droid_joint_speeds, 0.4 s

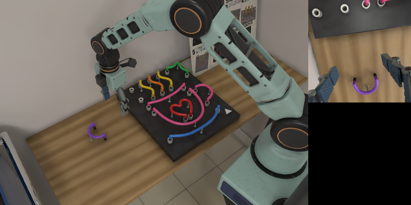R joints -22 45 -8 86 7 49 101, 573 154 877, 0 0 -100, -100 0 0, 94. Torso joints 358. Base. Camera -51 547 1695, 48 -46 -75, -69 -72 0

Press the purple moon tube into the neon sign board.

[-0.26, 0.29, 0.01, -0.32, 0.01, 0.04, 0.35, 0.32, -0.001, 0.000, 0.000, 0.000]
